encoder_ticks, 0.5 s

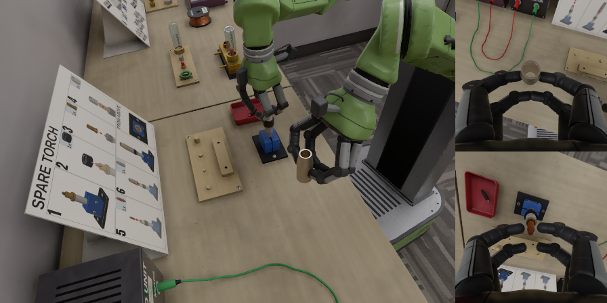R joints -20 10 74 23 128 138 55, 553 -22 143, 0 0 -100, -6 100 0, 17, tips 18 -17 131, 18 17 131, -18 16 131, -18 -16 131. L joints 0 -22 79 66 145 108 -124, 596 205 195, 56 1 -83, 2 -100 -1, 20, tips 18 17 131, 18 -20 131, -18 -5 131, -18 5 131. Torso joints 748. Base. Camera 828 455 640, -22 -62 -75, -88 46 -12
1816,2166,2888,2315,3501,3614,2674,17,18,-17,131,18,17,131,-18,16,131,-18,-16,131,2053,1800,2951,2796,3693,3282,632,20,18,17,131,18,-20,131,-18,-5,131,-18,5,131,748,0,0,2048

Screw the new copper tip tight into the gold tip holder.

1789,2146,2986,2202,3546,3549,1979,17,19,-17,131,18,17,131,-18,16,131,-18,-16,131,2053,1801,2954,2795,3691,3286,630,5,19,9,126,19,-8,126,-18,7,124,-18,-7,124,746,0,0,2048
